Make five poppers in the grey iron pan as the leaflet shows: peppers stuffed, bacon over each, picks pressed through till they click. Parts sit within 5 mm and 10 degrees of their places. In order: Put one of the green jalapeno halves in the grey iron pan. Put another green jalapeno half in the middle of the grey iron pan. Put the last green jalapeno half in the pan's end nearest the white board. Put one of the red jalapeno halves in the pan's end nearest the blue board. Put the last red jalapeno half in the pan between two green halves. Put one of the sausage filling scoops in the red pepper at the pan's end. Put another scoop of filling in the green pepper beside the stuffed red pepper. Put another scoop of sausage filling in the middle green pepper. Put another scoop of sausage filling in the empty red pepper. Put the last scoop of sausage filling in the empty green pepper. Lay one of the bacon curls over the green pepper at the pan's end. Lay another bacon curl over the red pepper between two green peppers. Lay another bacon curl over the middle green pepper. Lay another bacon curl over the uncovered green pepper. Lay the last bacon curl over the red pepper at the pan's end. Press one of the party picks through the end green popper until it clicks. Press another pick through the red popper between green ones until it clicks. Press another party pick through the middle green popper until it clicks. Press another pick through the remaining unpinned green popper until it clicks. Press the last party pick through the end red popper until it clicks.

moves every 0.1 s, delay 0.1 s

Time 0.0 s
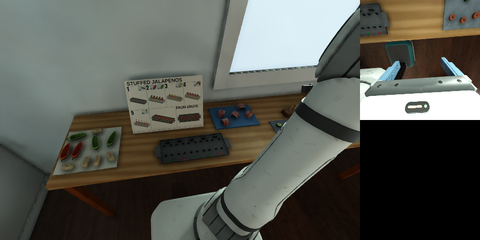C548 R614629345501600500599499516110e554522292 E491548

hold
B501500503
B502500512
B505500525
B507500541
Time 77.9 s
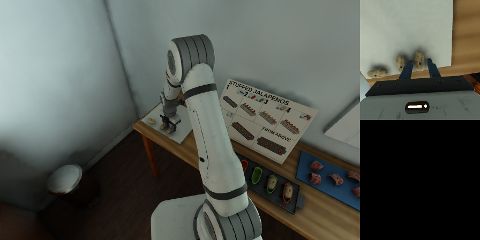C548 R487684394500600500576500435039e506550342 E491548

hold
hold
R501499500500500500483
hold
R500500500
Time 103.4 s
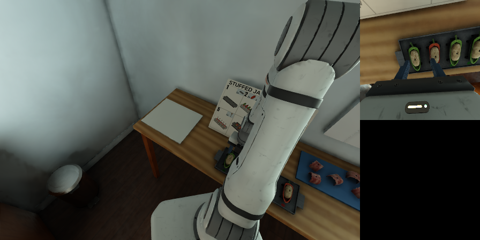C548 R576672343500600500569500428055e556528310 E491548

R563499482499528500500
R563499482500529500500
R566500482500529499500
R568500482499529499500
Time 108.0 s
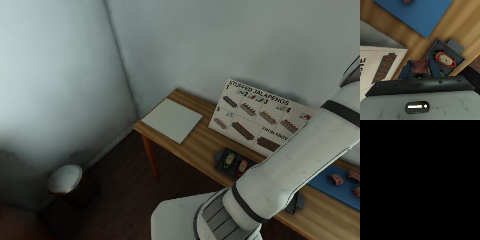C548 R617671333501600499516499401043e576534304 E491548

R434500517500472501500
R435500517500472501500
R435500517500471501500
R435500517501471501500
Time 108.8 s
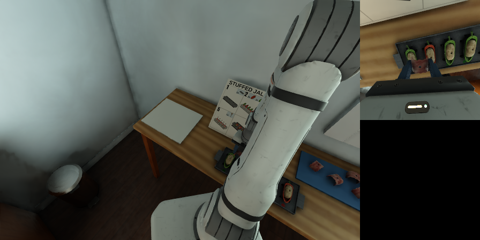C548 R565672346501600499581499441043e550528311 E491548

R486511504501494501500
R494511501
R498507500500499500500
hold
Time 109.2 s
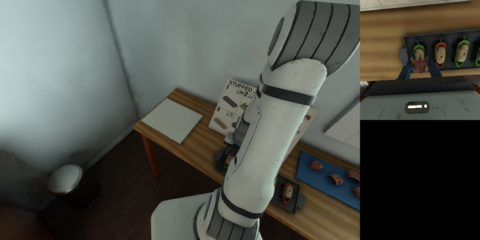C548 R562675346500600500583499444043e550529316 E491548

hold
hold
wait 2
R500505500
R500509500
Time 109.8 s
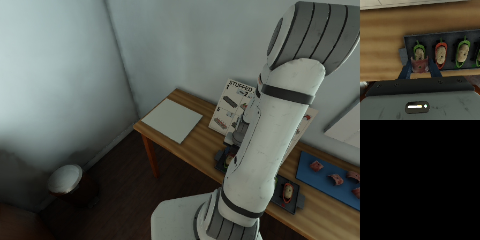C548 R562676347500600500583499444043e550530317 E491548

R499511500
R499510500
R500510500
R501510500
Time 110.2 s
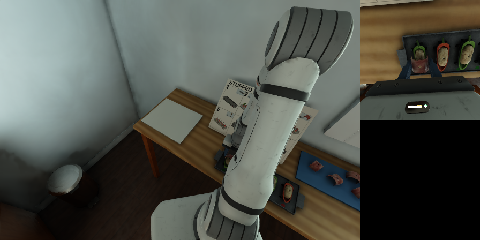C548 R562681347500600499583499444043e552533321 E491548

R501510500
R500509500
R500509500
R500509500
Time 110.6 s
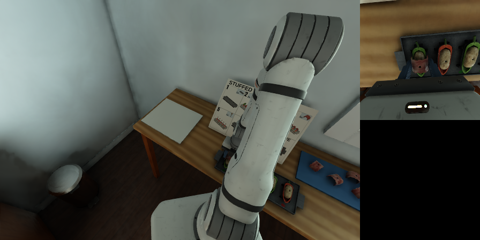C548 R562685347500600500583499444043e553536325 E491548

R500508500
R499506500500500500514
R499503500500500500512
hold
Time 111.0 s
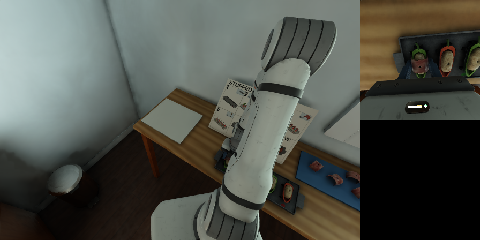C548 R562687347500600499583499444053e554538328 E491548

hold
hold
hold
hold
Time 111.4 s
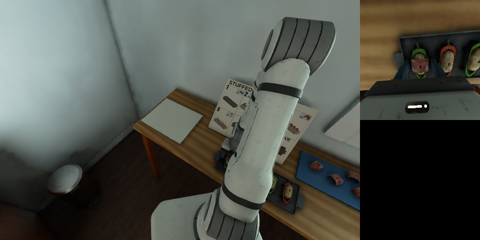C548 R562687346500600499583499444055e554538328 E491548

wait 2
R501494500
R501486500
R503472499
R509464497500502500500
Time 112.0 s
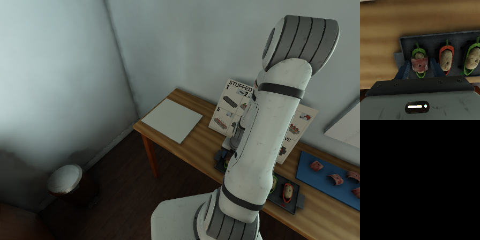C548 R562683346500600499583499444055e552533322 E491548

R529469493500506500500
R549482489500511500500
R562493488500513500500
R566497488500513500500
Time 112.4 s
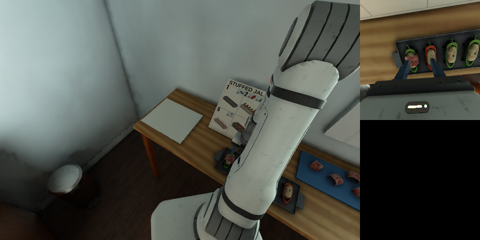C548 R580672343500600500575500434055e558529310 E491548

R566500488500513500500
R566501488499514499500
R565501488499514499500
R564500487499514499500
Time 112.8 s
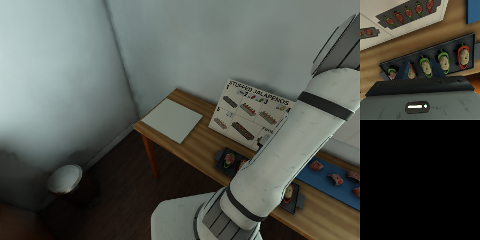C548 R607672338500600500560500420055e572533307 E491548

R564501486500514499500
R565502486500513499500
R565501486500513499500
R564499486499514500500
